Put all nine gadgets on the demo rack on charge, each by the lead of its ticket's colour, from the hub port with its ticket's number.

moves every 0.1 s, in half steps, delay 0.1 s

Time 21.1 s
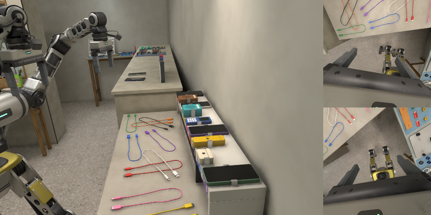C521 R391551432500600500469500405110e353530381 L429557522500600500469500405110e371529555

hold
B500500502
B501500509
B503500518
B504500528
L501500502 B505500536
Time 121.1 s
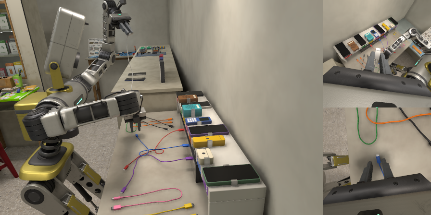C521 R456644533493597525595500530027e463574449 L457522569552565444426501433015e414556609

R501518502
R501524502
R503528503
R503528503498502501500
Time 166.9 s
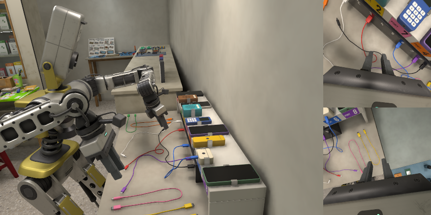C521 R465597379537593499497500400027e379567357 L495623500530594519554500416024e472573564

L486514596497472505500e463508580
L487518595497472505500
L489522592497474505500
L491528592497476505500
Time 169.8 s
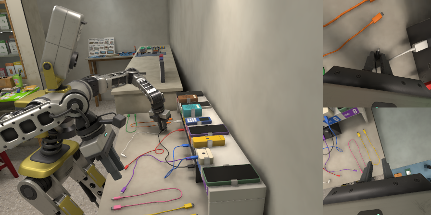C521 R465597379537593499497500400027e379567357 L493652547514597522584500446019e449585596

L500500500500500500481
hold
hold
hold
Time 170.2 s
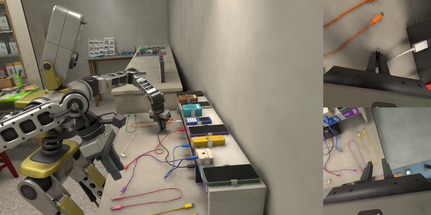C521 R465597379537593499497500400027e379567357 L493652547514597522584500446009e449585596

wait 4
L497494499
L495484497
L492470496500502500500
L491456492
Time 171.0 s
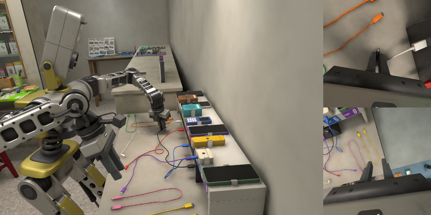C521 R465597379537593499497500400027e379567357 L492650547514597522584500446009e449584597

L489442485500504500500
L485432475500506500500
L480430466502508499500
L476432460502508499500
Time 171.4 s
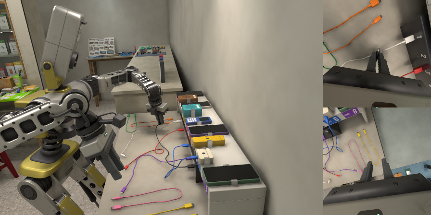C521 R465597379537593499497500400027e379567357 L488635542515596521581500442009e450580596

L473444450500512500500e524474477
L470456442501514502500
L469464439501516502500
L470468434498518501500
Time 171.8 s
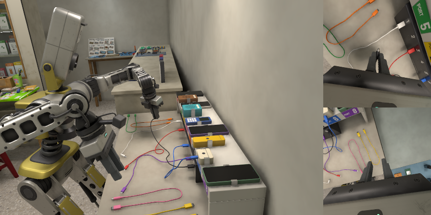C521 R465597379536593499497500400027e380567358 L483626532517596521576500435009e456576590

L469472432498518501500
L470472428500518500500
L473474425500520500500e540468438
L477476423500520500500e533454434
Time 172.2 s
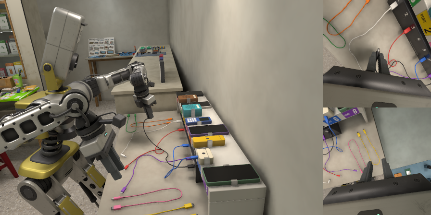C521 R465597379536593499497500400027e380567358 L476619515520596517565500424009e465571578

L477480423500520500500
L478482421500520500500
L484482419498522501500e525476424
L488486420499522503500
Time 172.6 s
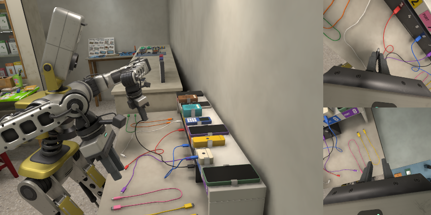C521 R465597379536593499497500400027e380567358 L471615501522596515555500416009e470563562

L494488420500520500500
L501490420500520500500
L506490418498522501500
L506492418498522501500
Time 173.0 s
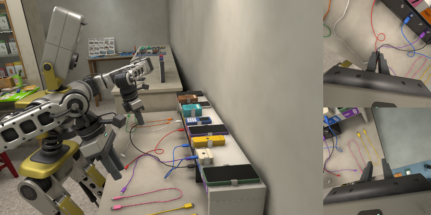C521 R465597379536593499497500400027e380567358 L470612481524597511539501408009e473561546

L506494418499520498500
L507494420499520498500
L507492420498520501500
L507490420498520501500
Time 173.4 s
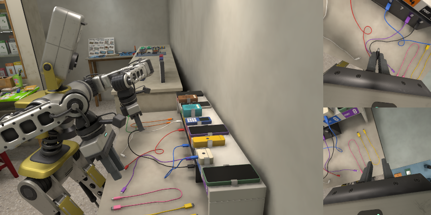C521 R465597379536593499497500400027e380567358 L471611466525596508527501404009e473561530

L509490419500522500500e487492435
L509492421499522498500
L511492420499520498500
L518494427498518501500
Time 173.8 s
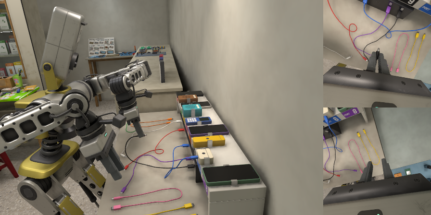C521 R465597379536593499497500400027e380567358 L473609449526597504512501401009e470560516

L539500453498514501500
L562508484
L575512504
L578514512
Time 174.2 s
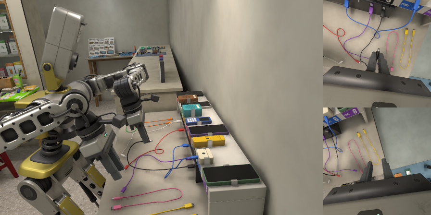C521 R465597379537593499497500400027e380567358 L485610441525597501504500400009e469563512

L576516513
L577516515e503508503
L578514514
L577512515
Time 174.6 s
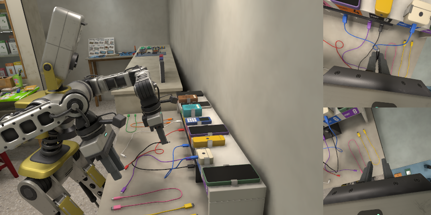C521 R465597379536593499497500400027e380567358 L499613443526597501504500400009e470566513

L563516511501500497500
L549518509501500496500
L534512506
L520506504
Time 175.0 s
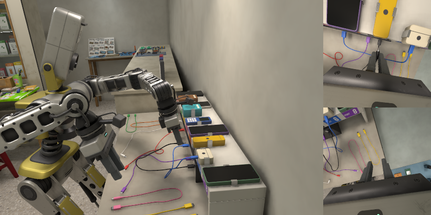C521 R465597379537593499497500400027e380567358 L512616445527596502504501400009e470569511

L509502501499500498500
L502502499
hold
hold
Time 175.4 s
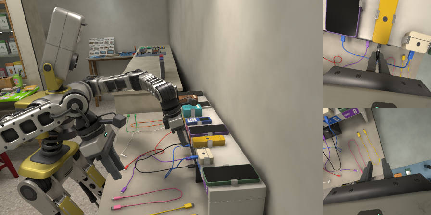C521 R465597379537593499497500400027e380567358 L513617445528596501504500400009e470569511

hold
L503498501
L505498503
L507498502
L507498502
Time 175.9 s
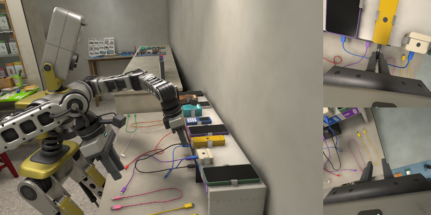C521 R465597379537593499497500400027e380567358 L514617446528596501504500400009e470569511

L507500502
hold
L504500501
L504500499
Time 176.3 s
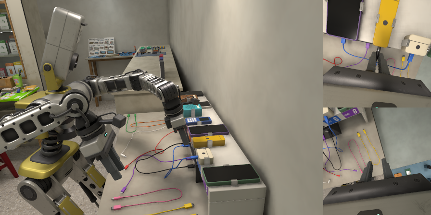C521 R465597379537593499497500400027e380567358 L515616446528596501504500400009e470569511

L504500499
L504500499
L504500501
L504500501
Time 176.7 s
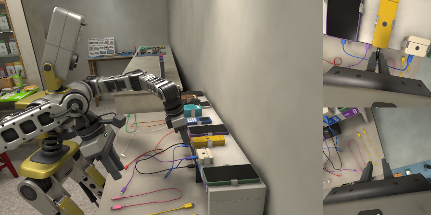C521 R465597379537593499497500400027e380567358 L516616446528596501504500400009e470570510

L506502498
L506502498
hold
L506500500
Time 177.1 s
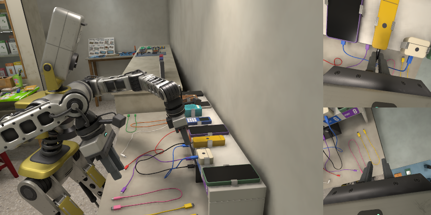C521 R465597379537593499497500400027e380567358 L517616446528596502504501400009e470570509

L508500499
hold
L508502497
L510502499
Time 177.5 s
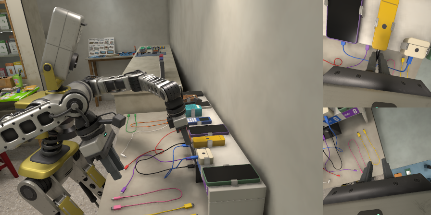C521 R465597379537593499497500400027e380567358 L517616446527596502504501400009e469570509

L510502499
L511502501
L513502500
L515502499
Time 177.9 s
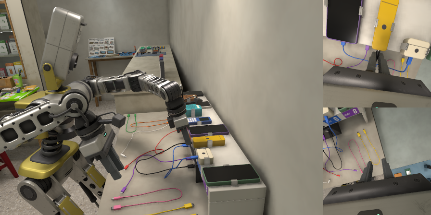C521 R465597379537593499497500400027e380567358 L518616446527596502504501400009e469570508

L515502499
L513502500
hold
L513502500
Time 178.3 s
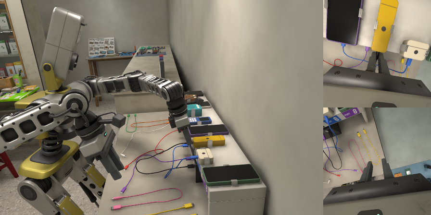C521 R465597379537593499497500400027e380567358 L519616446527596502504501400009e469570508

hold
hold
L508502499
L504502499
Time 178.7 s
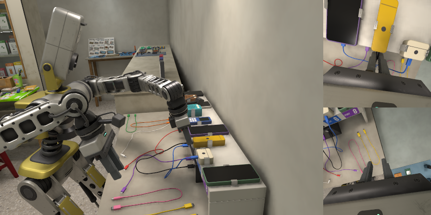C521 R465597379537593499497500400027e380567358 L519616446526596502504501400009e469570508

L500502500
L497502499
hold
hold
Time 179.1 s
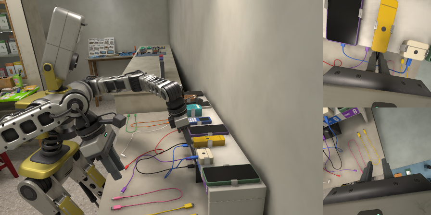C521 R465597379537593499497500400027e380567358 L519616446528596501504500400009e469570509

L497502499500500500517
hold
hold
L501498502
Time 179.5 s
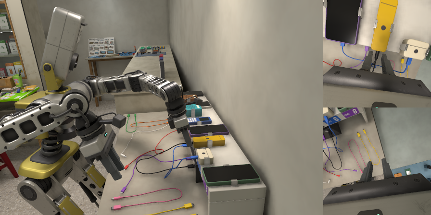C521 R465597379536593499497500400027e380567358 L518617446528596501504500400026e469570509

hold
hold
hold
R498502501500496500503 L500494500
R496502501500492500500 L499488498
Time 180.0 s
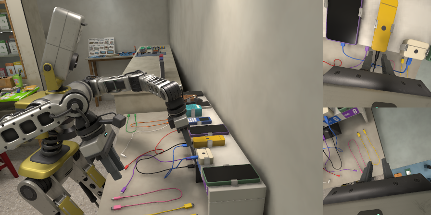C521 R465597379537593499498500400030e379567357 L518616446528596501504500400026e469570509

R492504501499486498500 L495476497
R487508500499478498500 L491464499
R484510503501472497500 L482458504
R484510503501468497500 L474460511
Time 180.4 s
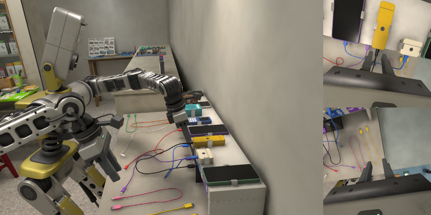C521 R463599379537593505513500401030e376570357 L516609446528596501504500400026e469567509

R482510504501468497500 L470466523500504500500
R482512502499468498500 L466474530499506498500
R482512502499466498500 L468480538499506498500
R479510501501466497500 L470484542501506497500
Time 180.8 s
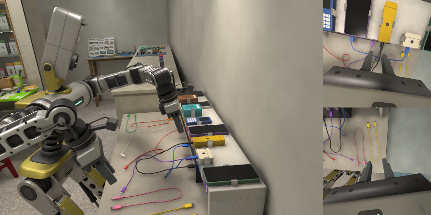C521 R459601380537592514537500407030e372574357 L509603452530596500501500400026e472563520

R479510501501468497500 L470488544501506497500
R482512502501468497500 L468490544499508498500e507488559
R482512502502468499500 L468492544499508498500
R482510502502468499500 L470494542501508497500
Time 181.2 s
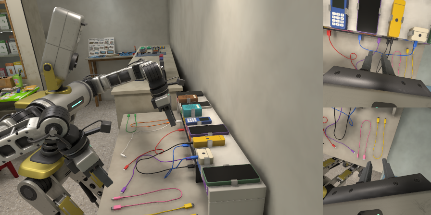C521 R454604380533591525560500420030e369577357 L502601463532595498494500400026e473561533

R483508499502470499500 L473496539501506497500
R485508501500474500500 L476498535499506498500
R490506501500482500500 L483500525499504498500
R492502501500490500500 L490500514
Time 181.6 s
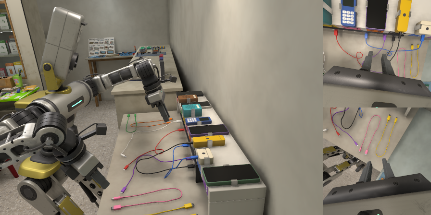C521 R452605381529591530572500431030e368578357 L498600469534594496491499400026e473561542

L496500506
R497500499500498500500
R500500500
hold
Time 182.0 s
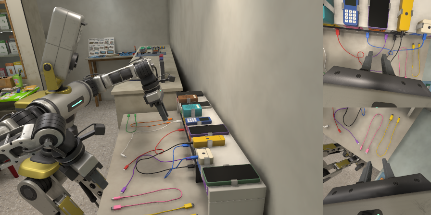C521 R451605380528591531574500433030e367578357 L498600470534594497491500400026e473561543

B500500501
B500500510
B500500525
R503500501 L501500502 B500500543
B500500556
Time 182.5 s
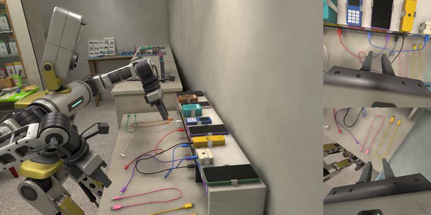C521 R456605384527591532577500436030e376578356 L498600475534594498496500400026e469561549

L501500502 B500500564
R501500502 L501500502 B500500565
B500500561
B500500551
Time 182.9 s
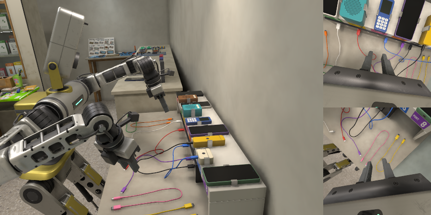C521 R476605403519591537589500453030e401578358 L498600501534594505516500401026e456561565

L499500498 B500500536
R499500498 B500500518
R499500496 L499500496
hold
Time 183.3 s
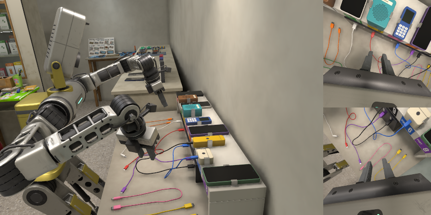C521 R482605410517591538592500460030e410578360 L497600509533594507523500403026e451561571

hold
hold
R498502501500496500500 L499500504
R494504500500492500500 L499502511
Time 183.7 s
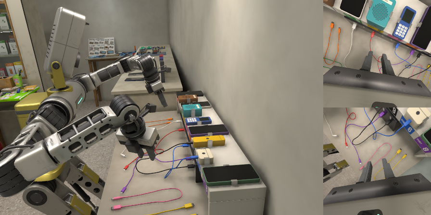C521 R481605409517591538592500460030e410578360 L497600509533594508523500403026e451561570

R489506499502484499500 L499504522
R483508499502476499500 L497506530
R481510500502470499500 L500508538499498498500
R477512501502466499500 L499510542
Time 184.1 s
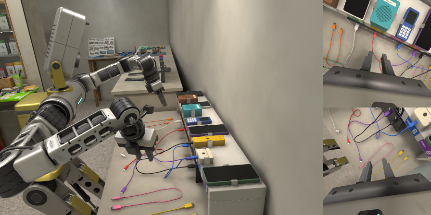C521 R479607409512590541596500473030e409579360 L497601514533594508523500403026e449562576

R477514501502464499500 L500510544
R475514502503462501500 L498510545502500499500
R477514499503462501500 L498512545
R477516499503464501500 L497514543502498499500
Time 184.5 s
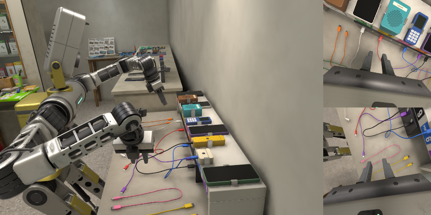C521 R473610410500590545600500500030e409580360 L496603523534594508523500403026e445565584

R477518499502464499500 L499516542
R477518501502464499500 L499516542
R479518501503464501500 L499518542499498498500e477508531
R480518498503464501500 L499520542
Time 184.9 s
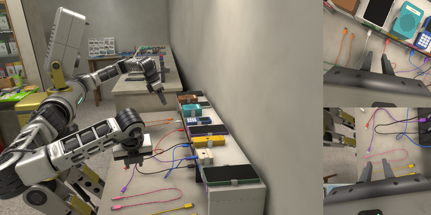C521 R469613410488589544596500526030e410580360 L496607532535593509524500403026e441567590

R480518496503464501500 L499522540
R480518496503464501500 L499522540502498499500
R480520496501464502500 L501522540
R482522497500464500500 L500524538
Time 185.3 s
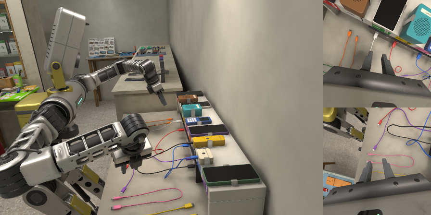C521 R464617409476588541586500551030e412579361 L496611541536593510526500403026e436570596

R482522497500464500500 L498526539
R484520497500464500500 L498528539
R484520497501464502500 L499528536500498500500
R484522497501464502500e514490504 L501528535
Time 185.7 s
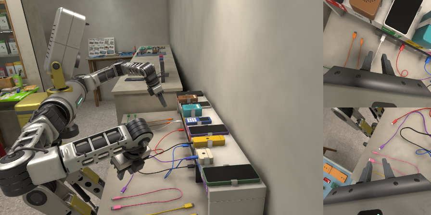C521 R461622409465588534569500572030e414579361 L496617549535593510526500403026e432574601

R484522495500464500500 L501530534
R484524497500464500500 L501532534500498500500
R486526496501464502500 L502534531
R488526496501464502500 L506534530
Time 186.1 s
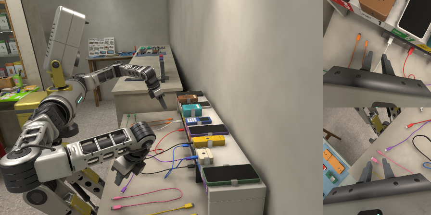C521 R457627408456587522545500589030e417578362 L497625557535593510527500404026e428576604

R488526496500464500500 L507536527
R488528496500464500500 L506536525499498498500
R490528495500464500500 L506536525
R490530495500464500500e515494508 L506538525
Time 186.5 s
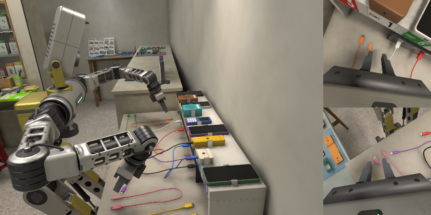C521 R454633407451587509519500598030e421578363 L498632563536593510528500404026e425580606

R490530495500464500500 L508538525
R492528494500464500500 L507538521500498500500
R492528496500468500500 L506534517
R493526498500472500500 L507530515
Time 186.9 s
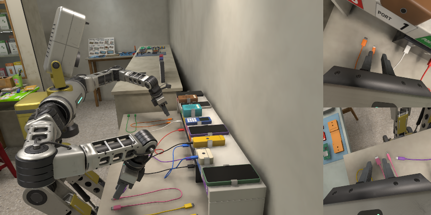C521 R453640406450587497493500600030e424578365 L500640568536593511529500404026e424583607

R495518497500480500500 L504522511
R497512499500488500500 L504514505
L501506502
R500502500500498500500 L500502500
